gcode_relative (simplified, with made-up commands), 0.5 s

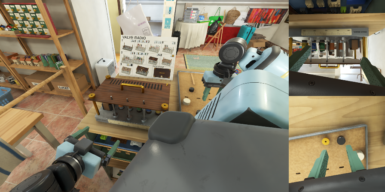R 150 -564 983, 0 0 -100, 89 46 0, 40. L 411 -170 955, 33 -83 -45, 94 26 20, 110. Base. Head -55 40. Camera 159 -70 1330, 44 -63 -64, -82 -57 0

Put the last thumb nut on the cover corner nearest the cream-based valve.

T1 G91 G1 X-31.9 Y-21.9 Z-39.4
